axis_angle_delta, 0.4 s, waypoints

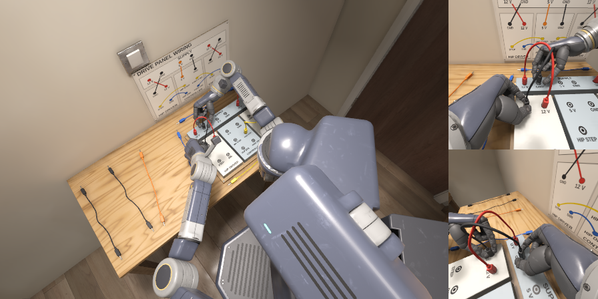R 368 -470 65, -12 67 -73, 99 16 -2, 8, tips 16 31 124, 15 64 125, 6 43 73, -10 41 64, -22 39 57. L 345 -382 56, -23 -55 -80, -90 43 -3, 0, tips 18 -37 123, 16 -57 126, 6 -46 62, -10 -43 55, -22 -42 50. Base. Camera 154 71 957, 11 -44 -89, -98 -18 -3

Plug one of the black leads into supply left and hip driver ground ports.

right position: 0.2 0.0 0.5; rotation: -0.99 -0.16 -0.03 7.9; gripper: 0.0; thumb: -0.1 0.7 0.0; index: 0.0 -0.6 0.0; middle: 0.0 0.0 0.0; ring: 0.0 0.0 0.2; little: 0.1 0.0 0.2
left position: -0.1 0.2 -1.2; rotation: 0.95 0.28 0.13 1.1; gripper: 0.0; thumb: 0.2 -3.8 -2.2; index: 0.9 4.2 -2.7; middle: 0.0 0.1 0.1; ring: 0.0 0.0 0.0; little: 0.0 0.0 0.0
base: 0.0 0.0 0.0
